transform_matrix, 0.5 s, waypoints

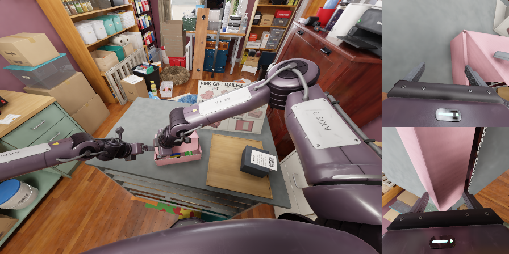R 481 91 122, 39 39 -84, -90 -2 -43, 84. L 501 179 70, 42 -36 -83, -13 -93 34, 101. Base. Head -9 49. Camera 127 -10 647, 65 -10 -75, -15 -99 0
right matrix: 0.181 -0.905 0.385 0.481 -0.921 -0.019 0.389 0.091 -0.345 -0.425 -0.837 0.122; gripper: 0.084
left matrix: 0.900 -0.128 0.416 0.501 0.034 -0.932 -0.361 0.179 0.434 0.339 -0.834 0.070; gripper: 0.101
base: 0.000 0.000 0.000
head: -0.149 0.851

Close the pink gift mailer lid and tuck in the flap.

right matrix: 0.178 -0.907 0.382 0.486 -0.924 -0.020 0.382 0.091 -0.338 -0.421 -0.842 0.115; gripper: 0.082
left matrix: 0.906 -0.127 0.405 0.499 0.012 -0.946 -0.324 0.181 0.424 0.298 -0.855 0.058; gripper: 0.100
